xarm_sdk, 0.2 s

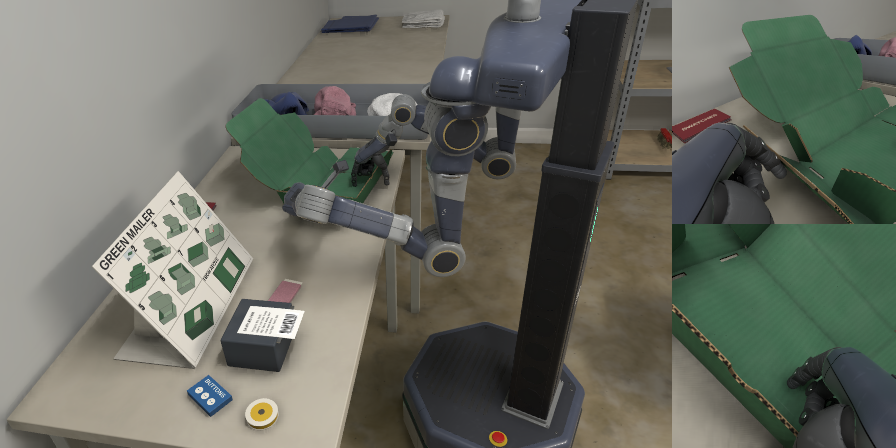R 431 -81 20, -9 -3 -100, 93 36 -10, 52, tips 15 3 125, 14 98 125, 6 43 73, -10 41 65, -21 39 58. L 424 215 107, 7 -61 -79, -96 18 -23, 34, tips 15 -13 125, 15 -80 125, 6 -43 74, -10 -40 66, -21 -39 60. Base. Camera -253 1123 812, 47 -69 -56, -85 -52 -8
right.set_servo_cartesian([430.7, -81.5, 20.4, -174.5, -0.1, 111.4])
right.set_gripper_position(463)
right.move_thumb(15.1, 3.5, 125.4)
right.move_index(13.8, 98.0, 124.8)
right.move_middle(6.2, 43.5, 72.9)
right.move_ring(-9.5, 40.5, 64.6)
right.move_little(-21.0, 39.1, 58.4)
left.set_servo_cartesian([424.2, 215.1, 106.6, -164.0, -34.4, -109.9])
left.set_gripper_position(297)
left.move_thumb(15.4, -13.3, 124.7)
left.move_index(14.5, -80.4, 125.5)
left.move_middle(6.4, -43.2, 73.7)
left.move_ring(-10.3, -40.0, 65.7)
left.move_little(-21.5, -39.2, 59.5)
base.move(0.0, 0.0, 0.0)

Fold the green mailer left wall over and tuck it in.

right.set_servo_cartesian([428.4, -83.1, 6.9, -165.3, -0.2, 111.3])
right.set_gripper_position(285)
right.move_thumb(15.1, 14.2, 125.8)
right.move_index(15.2, 79.3, 126.8)
right.move_middle(6.2, 43.5, 69.8)
right.move_ring(-9.5, 40.5, 61.6)
right.move_little(-20.0, 39.1, 55.4)
left.set_servo_cartesian([425.3, 206.1, 109.3, -158.5, -31.1, -119.4])
left.set_gripper_position(290)
left.move_thumb(15.2, -13.3, 124.8)
left.move_index(15.6, -80.3, 124.8)
left.move_ring(-10.5, -40.2, 66.0)
left.move_little(-21.2, -39.2, 59.6)
base.move(0.1, 0.1, 0.0)
